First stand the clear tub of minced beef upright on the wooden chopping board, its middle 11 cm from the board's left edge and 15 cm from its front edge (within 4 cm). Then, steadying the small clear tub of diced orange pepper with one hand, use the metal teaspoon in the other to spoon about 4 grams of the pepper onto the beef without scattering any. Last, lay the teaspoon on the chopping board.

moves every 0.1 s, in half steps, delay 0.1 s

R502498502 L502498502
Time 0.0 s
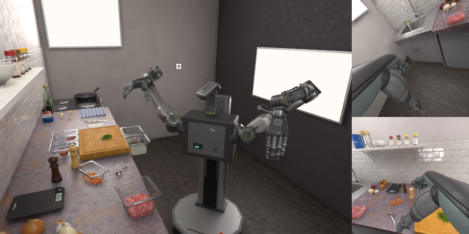C518 R441583609496574432406474477114t518487647i525624648m505625649r485625645l467623622e441584727 L614625510500600500540500592114t518513647i525376648m505376649r485375645l467377622e692570588

L502496502
R502492502e500494500 L500492502e500494500
R502484502e498488500 L500484502e500486500
R500476502e498478500 L500476502e500476500
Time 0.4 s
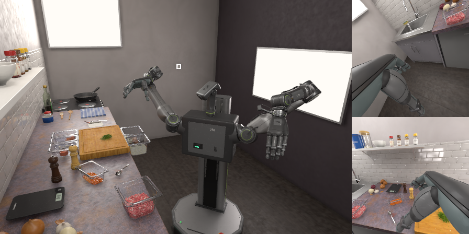C518 R441582609496574432406474476114t518487647i525624648m505625649r485625645l467623622e442583727 L614624510500600500540500592114t518513647i525376648m505376649r485375645l467377622e692570588

R499468504e498470500 L502468502e500468500
R500460502e498460500 L502460502e500460500
R502450502e500452500 L502450502e500452500
R502442502e504444501 L502442502e500444502
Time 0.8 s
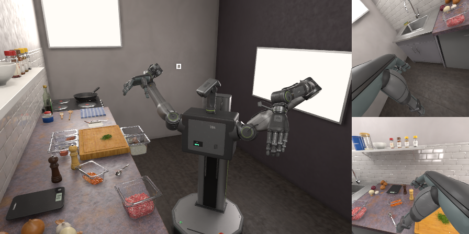C518 R440576609496574432406474476114t518487647i525624648m505625649r485625645l467623622e442577727 L614618510500600500540500592114t518513647i525376648m505376649r485375645l467377622e691564588

R502434502e510438504 L500434502e497440504
R501432504e514436504 L500430502e495436505
R501434504e510438504 L500434502e495438505
R501440504e504442501 L502440502e498442502
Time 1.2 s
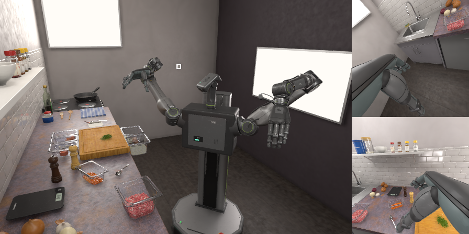C518 R441565609496574432406474477114t518487647i525624648m505625649r485625645l467623622e444567728 L614608510500600500540500592114t518513647i525376648m505376649r485375645l467377622e691554589

R502444502e500446500 L502444502e502446498
R500444502e498446500 L502444502e502446498
R502444502e498446500 L500444502e500446500
R502442502e500444500 L500442502e500444502
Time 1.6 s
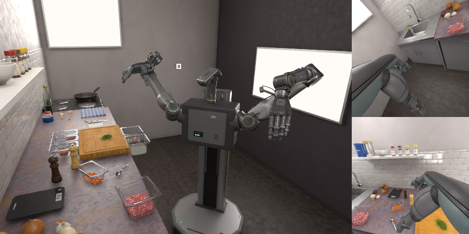C518 R441556609496574432406474476114t518487647i525624648m505625649r485625645l467623622e444558728 L614599510500600500540500592114t518513647i525376648m505376649r485375645l467377622e691545589

R502444502e498444500 L500444502e500444500
R502442502e500444500 L502442502e500444500
R502444502e496446499 L502444502e502446498
R502442502e500444500 L502442502e502444500
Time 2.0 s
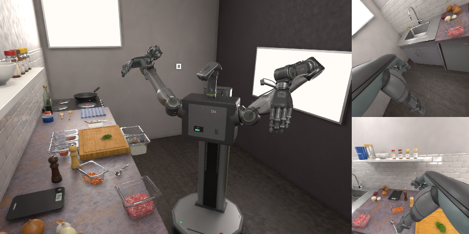C518 R441547609496574432406474476114t518487647i525624648m505625649r485625645l467623622e444548728 L614590510500600500540500592114t518513647i525376648m505376649r485375645l467377622e691535589

R502444502e498444500 L502444502e502444500
R500442502e502442500 L499440504e500442502
R500442502e500444500 L499442504e500444500
R500442502e498446500 L500442502e500444500
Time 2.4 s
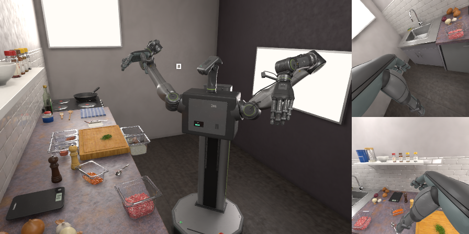C518 R441538609496574432406474476114t518487647i525624648m505625649r485625645l467623622e444539728 L614580510500600500540500592114t518513647i525376648m505376649r485375645l467377622e691526589

R501444504e496446499 L502444502e502446498
R501442504e500444500 L502442502e500444500
R502442502e500444500 L502442502e500444500
R502444502e500444500 L502444502e500444500
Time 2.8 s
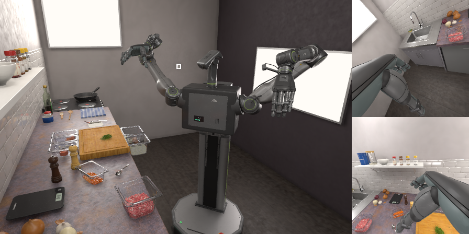C518 R441529609496574432406474476114t518487647i525624648m505625649r485625645l467623622e444530728 L614571510500600500540500592114t518513647i525376648m505376649r485375645l467377622e691517589

R502442502e502444500 L502442502e500444500
R502444502e500446500 L500444502e500446500
R502444502e498446500 L500444502e500446500
R501444504e498446500 L502442502e500444500
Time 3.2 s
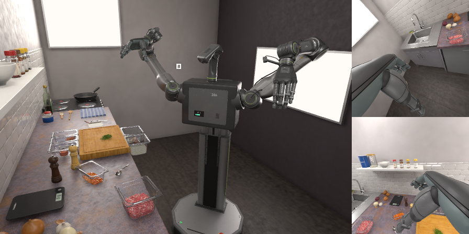C518 R441520609496574432406474476114t518487647i525624648m505625649r485625645l467623622e444521728 L614562510500600500540500592114t518513647i525376648m505376649r485375645l467377622e691508589

R501442504e500444500 L501442504e500444500
R501444504e498446500 L501444504e502446500
R502444502e500444500 L501444504e500446500
R502444502e498446500 L502444502e500446500
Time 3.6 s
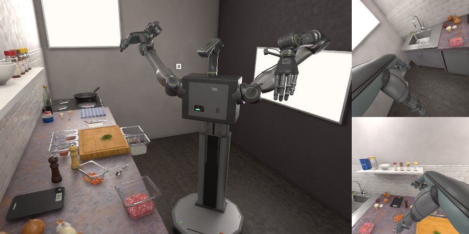C518 R441511609496574432406474476114t518487647i525624648m505625649r485625645l467623622e444512728 L614553510500600500540500592114t518513647i525376648m505376649r485375645l467377622e691499589

R500444502e498446500 L500444502e500444500
R500442502e500444500 L500442502e500444500
R500442502e500444500 L500442502e500444500
R501442504e500444500 L502442502e500444500
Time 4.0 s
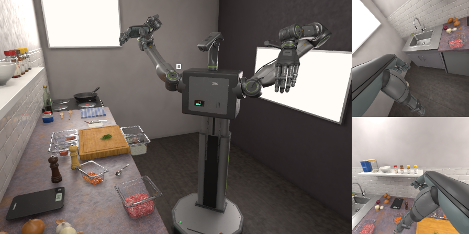C518 R440502609496574432406474476114t518487647i525624648m505625649r485625645l467623622e444503728 L614544510500600500540500592114t518513647i525376648m505376649r485375645l467377622e691490589

R501442504e500444500 L502442502e500444500
R501444504e500446500 L502442502e500446500
R502446502e498446500 L502446502e500448500
R502446502e498448500 L501446504e502448500
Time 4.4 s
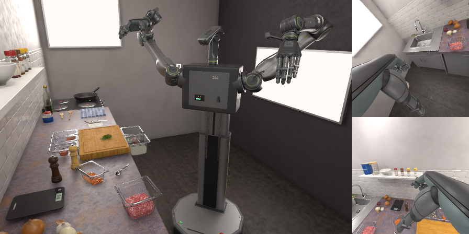C518 R441492609496574432406474476114t518487647i525624648m505625649r485625645l467623622e444494728 L614534510500600500540500592114t518513647i525376648m505376649r485375645l467377622e691481589

R502448502e494448499 L501448504e503448496
R502454502e486452498 L501454504e507450493
R501462504e484460496 L502460502e505458493
R501470504e488470498 L500470502e505468495
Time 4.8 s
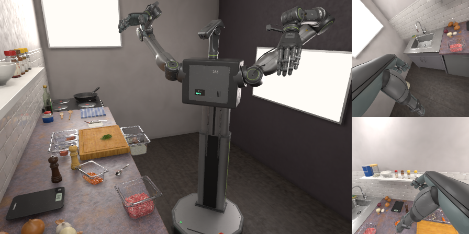C518 R441485609496574432406474476114t518487647i525624648m505625649r485625645l467623622e442486727 L614527510500600500540500592114t518513647i525376648m505376649r485375645l467377622e692473588

R502478502e496480499 L500478502e500478498
hold
hold
R501496504
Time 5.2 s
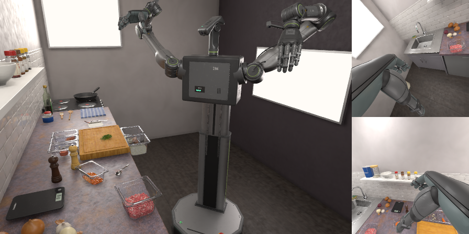C518 R441483609496574432406474476114t518487647i525624648m505625649r485625645l467623622e441484727 L614525510500600500540500592114t518513647i525376648m505376649r485375645l467377622e692471588

L502496502
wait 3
R488516496506498503500t500503501i500497501m500497500r500497500l500498501
R474536488513494506500t500506501i500494501m500493500r500493500l500495503
R455562475525490510500t500509501i500491501m500491500r500491500l500493503
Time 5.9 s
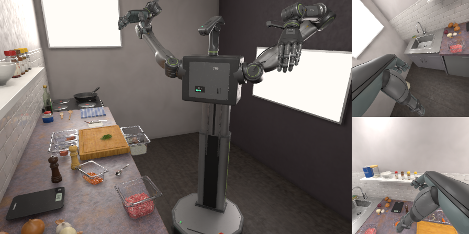C518 R440484609496574433407473476114t518489647i525622649m505623649r485623645l467621623e438485725 L614525510500600500540500592114t518513647i525376648m505376649r485375645l467377622e691470588

R441582465530486513500t500510500i500490500m500490500r500490500l500494503
R441582461530486515500t500510500i500490500m500490500r500490500l500494503
R451572462524486512500t500510500i500490500m500489500r500490500l501495502
R461558468521488511500t500510500i500490500m500489500r500490500l501494503
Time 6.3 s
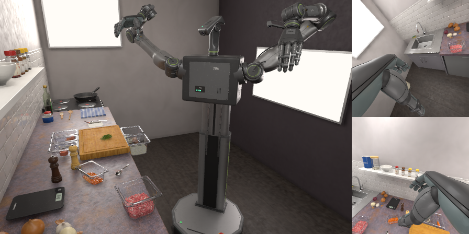C518 R431497603495583445411472464089t518502648i525609650m505610649r485610645l467613627e418494711 L614525510500600500540500592114t518513647i525376648m505376649r485375645l467377622e692470588

R470552471519488511500t500511500i500491500m500489500r500489500l500493502e413562410 L505498505
R473552465519488511500t500510500i500491500m500489500r500489500l500491502e438550428
R470560457519486511500t500510500i500490500m500489500r500489500l500491501e449544437
R467566450517484509500t500508500i500496500m500495500r500495500l499494499e464530458
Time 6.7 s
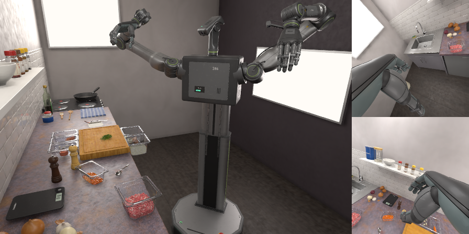C518 R425507597494589455416471454060t518516648i525594650m505593649r485594645l468600632e406503698 L614525510500600500540500592114t518513647i525376648m505376649r485375645l467377622e692471588

R469564449515484506500t500502500i500496500m500496500r500496500e456550443
R475556452510486504500t500502500l500500499e445568421
R483548455508488503500t500502499i500496499l500498500e439584399
R489544456506490503500t500500499i500499500l500501500e445588396
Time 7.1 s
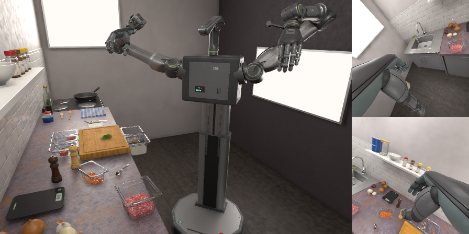C518 R421516589495592461421473445052t518520648i525591650m505590649r485591645l467596630e398512687 L614525510500600500540500592114t518513647i525376648m505376649r485375645l467377622e692471588

R491544452506488503500t500501500i500499500l500497500
R493552440506486501500
R493562426506484499500
R495570412507484495500
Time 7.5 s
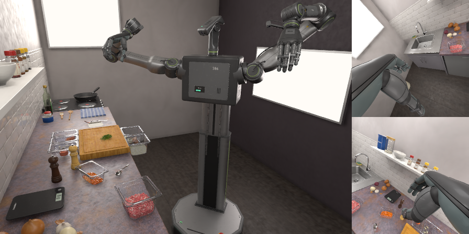C518 R419524580497593464425474439050t518522648i525589650m505589649r485590645l467593630e391527669 L614525510500600500540500592114t518513647i525376648m505376649r485375645l467377622e692471588

R497576400505482491500
R501578391504482486500
R506580386502484484500
R510578382499486482500
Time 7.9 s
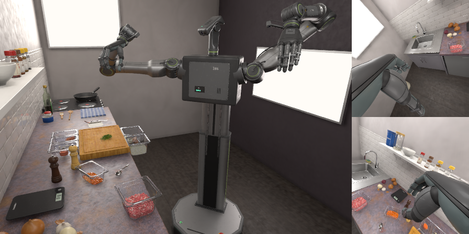C518 R419537564506594467430480431050t518522648i525589650m505589649r485590645l467593630e389549645 L614525510500600500540500592114t518513647i525376648m505376649r485375645l467377622e692471588

R514578381499488480500
R516576381497488477500
R516576381498490475500
R516578381498492475500
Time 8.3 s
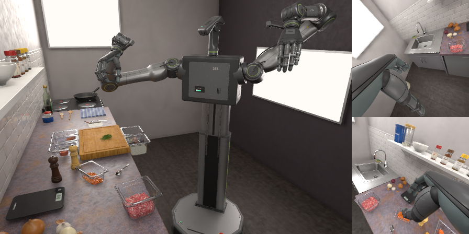C518 R421549544520593468434489426050t518522648i525589650m505589649r485590645l467593630e397569625 L614525510500600500540500592114t518513647i525376648m505376649r485375645l467377622e692471588

R516580381498494475500
R518580383498496475500
R518582383498498475500
R518584385498498475500
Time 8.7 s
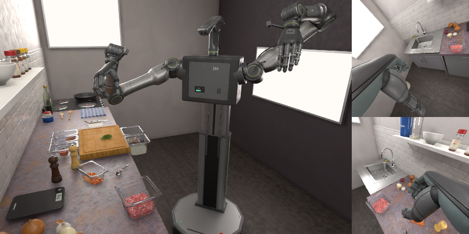C518 R425564522536588470437500423050t518522648i525589650m505589649r485590645l467593630e408584611 L614525510500600500540500592114t518513647i525376648m505376649r485375645l467377622e692471588

R517588387498500475500
R517590391497502477500
R516592395497504477500
R516596399497506479500
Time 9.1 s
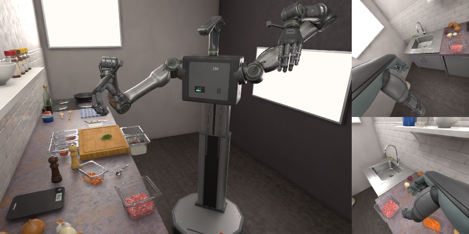C518 R429578504548582470438508422050t518522648i525589650m505589649r485590645l467593630e420594600 L614525510500600500540500592114t518513647i525376648m505376649r485375645l467377622e692471588

R515600403497506479500
R514606407499508482500
R514612411498510484500
R513616415500510484500
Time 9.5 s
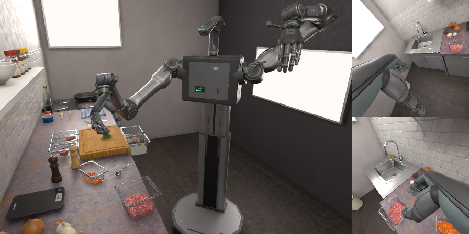C518 R432593490556577469437515424050t518522648i525589650m505589649r485590645l467593630e431601594 L614525510500600500540500592114t518513647i525376648m505376649r485375645l467377622e692471588

R514618421500512486500
R513620429500512488500
R514624435500514490500
R513628443502514490500
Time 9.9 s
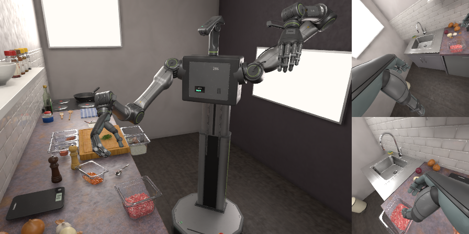C518 R435612476561572467435521427050t518522648i525589650m505589649r485590645l467593630e441605589 L614525510500600500540500592114t518513647i525376648m505376649r485375645l467377622e692471588

R512634449502514490500
R508618461501514494500
R506590475501512496500
R502552488
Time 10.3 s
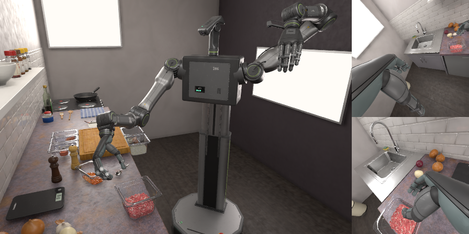C518 R438633467563569465432526431050t518522648i525589650m505589649r485590645l467593630e448608586 L614525510500600500540500592114t518513647i525376648m505376649r485375645l467377622e692471588

R496524497
hold
hold
hold
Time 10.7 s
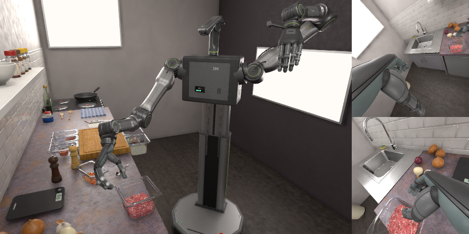C518 R438638466562569463430526433050t518522648i525589650m505589649r485590645l467593630e449608586 L614525510500600500540500592114t518513647i525376648m505376649r485375645l467377622e693471588

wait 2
R499496504
R497494506
R497494506
hold
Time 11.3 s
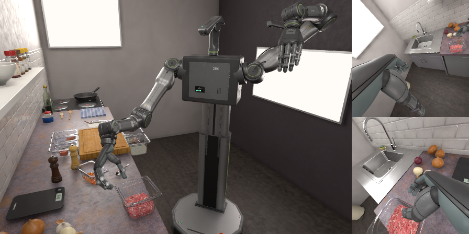C518 R438638466562569463430526433050t518522648i525589650m505589649r485590645l467593630e449608586 L614525510500600500540500592114t518513647i525376648m505376649r485375645l467377622e692471588

hold
hold
R505510497
R507524491
R513540484
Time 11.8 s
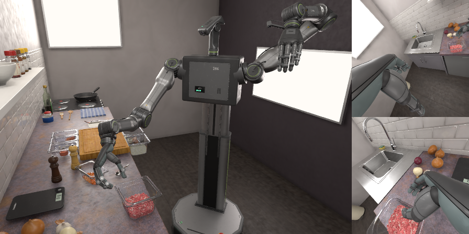C518 R438638466562569463430526433050t518522648i525589650m505589649r485590645l467593630e449608585 L614525510500600500540500592114t518513647i525376648m505376649r485375645l467377622e692471588

R515550480500498500500
R518556478
R517558480500498500500
R516554486
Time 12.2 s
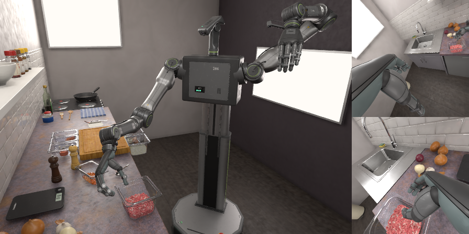C518 R441647462562569464431527433050t518522648i525589650m505589649r485590645l467593630e452606582 L614525510500600500540500592114t518513647i525376648m505376649r485375645l467377622e692471588

R515550494
R512544502
R509536505
R505522507
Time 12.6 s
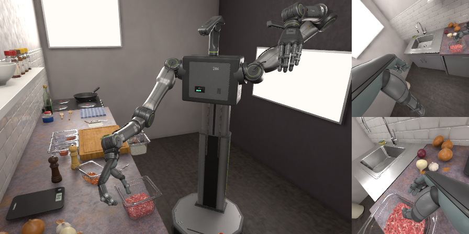C518 R443655460562569464431527432050t518522648i525589650m505589649r485590645l467593630e455606580 L614525510500600500540500592114t518513647i525376648m505376649r485375645l467377622e692471588

R503512507
hold
Rt500501500i500497500m500498500r500498500
Rt500505500i500494500m500495500r500495500l500496500
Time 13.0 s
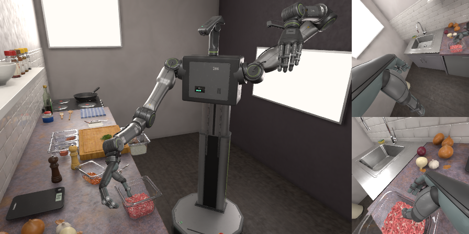C518 R444658461562569464431526432050t518522648i525589650m505589649r485590645l467593630e455606580 L614525510500600500540500592114t518513647i525376648m505376649r485375645l467377622e692471588

Ri500494500m500495500r500495500
Rt500505500i500494500m500495500r500495500l500496500
Rt500504500i500494500m500495500r500495500l500496500
Rt500504500i500494500m500495500r500495500l500496500
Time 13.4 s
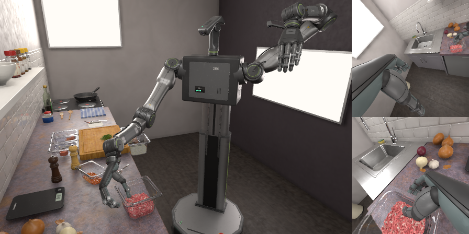C518 R444658461562569464431526432037t518527648i525581650m505583649r485584645l467589630e455606580 L614525510500600500540500592114t518513647i525376648m505376649r485375645l467377622e692471588

Rt500504500i500494500m500495500r500495500l500496500
Rt500504500i500494500m500495500r500495500l500495500
Rt500505500i500494500m500495500r500495500l500495500
Rt499505500i500493500m500495500r500495500l500495500
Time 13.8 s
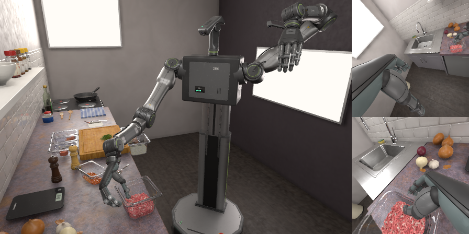C518 R444658461562569464431526432024t518533648i525573650m505576649r485577645l467582630e455606580 L614525510500600500540500592114t518513647i525376648m505376649r485375645l467377622e692471588

R499496504t499505500i500493500m500495500r500495500l500494500
Rt500505500i500493500m500495500r500495500l500494500
Rt500505500i500493500m500495500r500495500l500494500
Rt500505500i500494499m500495500r500495500l501494500
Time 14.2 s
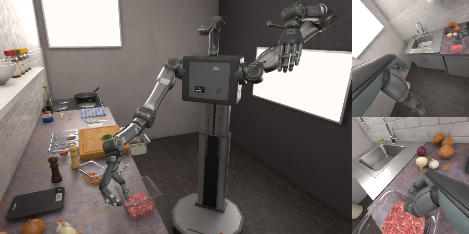C518 R444658461562569464431526432012t518538648i525565650m505570649r485571645l467575630e455606580 L614525510500600500540500592114t518513647i525376648m505376649r485375645l467377622e692471588

Rt500505500i500496499m500495500r500495500l501494500
Rt500505500m500495500r500495500l500494500
Rt500501500m500495500r500495500l500494500
Rt501513495i499492497m500498498r500493500l500493500
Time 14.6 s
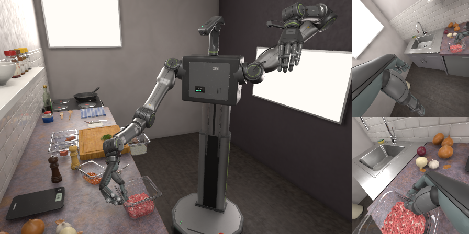C518 R443658461562569464431526432003t518542649i525562650m505564649r485565645l467568630e455606580 L614525510500600500540500592114t518513647i525376648m505376649r485375645l467377622e692471588

Rt503526490i499485494m500496497r500494500l500493500
Rt504535484i498479491m500494496
Ri498478490r501495497
Ri497477490m501493497r501494497
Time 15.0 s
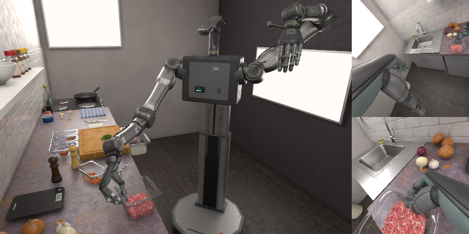C518 R444658461562569464431526433000t519546648i526562650m505561648r485560646l467560630e455606580 L614525510500600500540500592114t518513647i525376648m505376649r485375645l467377622e692471588

hold
hold
hold
R501498508
hold
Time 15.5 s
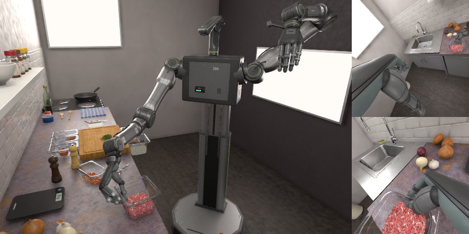C518 R444658461562569463431526432000t518545648i524561650m505561648r485559645l467560630e455607580 L614525510500600500540500592114t518513647i525376648m505376649r485375645l467377622e692471588

hold
hold
hold
R499494504 L501494504
R499480504e500470490 L501480504e494476499
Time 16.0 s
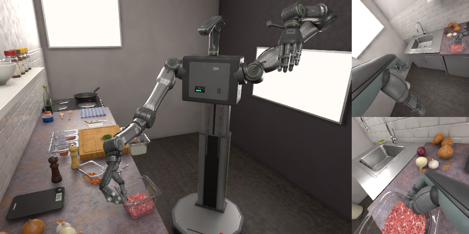C518 R444658461562569463431526432000t518545648i524561650m505561648r485559645l467560630e455607581 L614525510500600500540500592114t518513647i525376648m505376649r485375645l467377622e692471588

R499464504e500452490 L499464506e494460499
R499448504e500438490 L499452506e494446497
R501448504e500440490 L499454508e492448497
R501460506502500498500 L501468508
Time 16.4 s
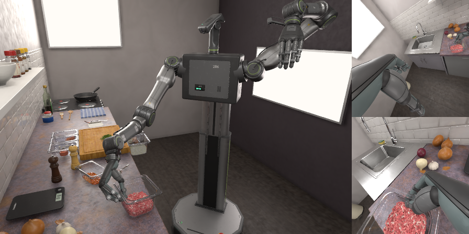C518 R443653461562570464431526432000t517545648i524561650m505561648r485559645l467560630e455601581 L614520509500600500540500592114t518513647i525376648m505376649r485375645l467377622e693465588

L501484506
hold
hold
R497494504501500496500
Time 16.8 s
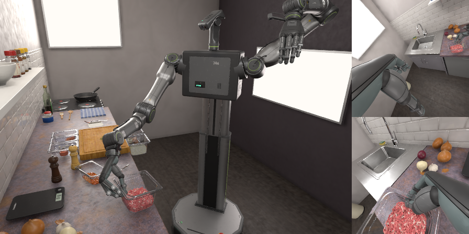C518 R444650461562570464431526433000t517545648i523561650m505561648r485559645l467560630e455599581 L614517510500600500540500592114t518513647i525376648m505376649r485375645l467377622e693463588

hold
hold
R496480516
R490466527
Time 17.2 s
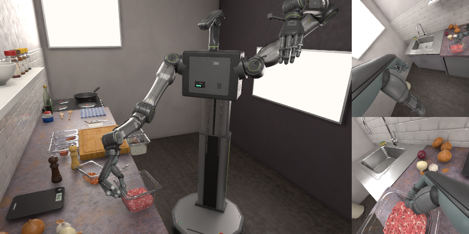C518 R443650461563569464431527433000t517545648i523561650m505561648r485559645l467560630e455599581 L614517510500600500540500592114t518513647i525376648m505376649r485375645l467377622e693463588

R479444545
R468428564500502498500
R456418586m500495498r501493497
R448416603500502498500
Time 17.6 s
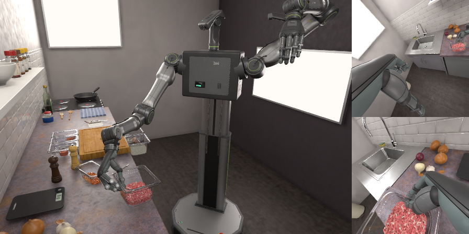C518 R440642468562569463430527433000t517545648i523561650m505561648r485559645l467560630e451606590 L614517509500600500540500592114t518513647i525376648m505376649r485375645l467377622e693463588

R442422614500502498500
R437430620501502496500
R436440624
R434448627501502496500
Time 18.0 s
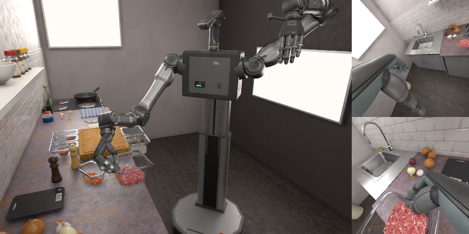C518 R431630485561570462429526435000t517545648i523561650m505561648r484559645l467560630e440611605 L614517510500600500540500592114t518513647i525376648m505376649r485375645l467377622e693464588

R433454629
R433460631
R431464631503502496500
R431468633
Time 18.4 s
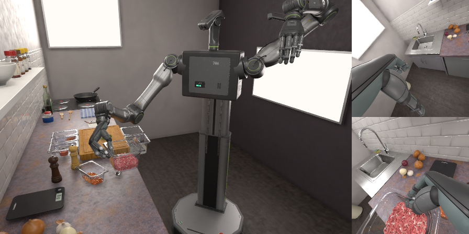C518 R420623505560569460428526436000t517545648i523561650m505561648r484559645l467560630e428612623 L614517510500600500540500592114t518513647i525376648m505376649r485375645l467377622e693463588

R431472633503502496500
R431476635500502498500
R431482635500502498500
R431486635500502498500
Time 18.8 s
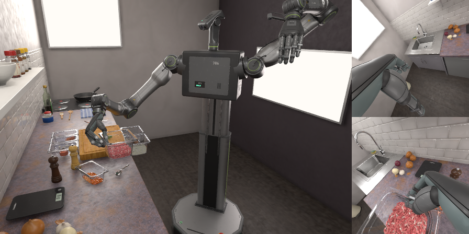C518 R408619526560569460427526437000t517545648i523561650m505561648r484559645l467560630e416607645 L614517510500600500540500592114t518513647i525376648m505376649r485375645l467377622e692463588

R432490635
R433492633501502496500
R433496633501504496500r502492496
R433500633
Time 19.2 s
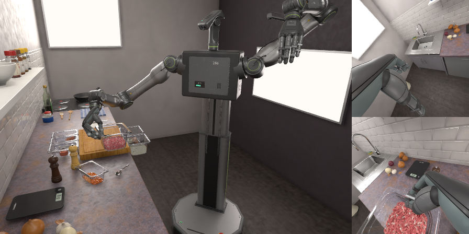C518 R397618547559569459426527438000t517545648i523561650m505561648r484559645l467560630e407596669 L614517510500600500540500592114t518513647i525376648m505376649r485375645l467377622e692463588

R433506633500504498500
R433512631
R435518632502504498500
R435524630
